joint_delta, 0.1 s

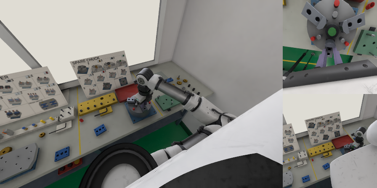R joints 97 85 -82 130 91 -99 10, 548 -200 976, 0 0 -100, 38 -93 0, 21. Torso joints 686. Base. Head -26 49. Camera 240 -34 1475, 60 -29 -75, -44 -90 0

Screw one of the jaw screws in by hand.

R500500500500500500501480 B500500500
